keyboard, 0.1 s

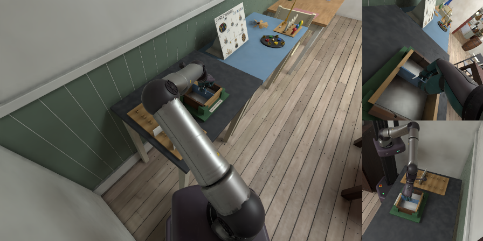R 126 645 691, 0 100 -1, 62 1 78, 0, tips 14 39 124, 23 53 125, 6 53 125, -10 43 56, -22 42 50. Camera 730, 0 81 58, 100 0 0

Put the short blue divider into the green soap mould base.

-
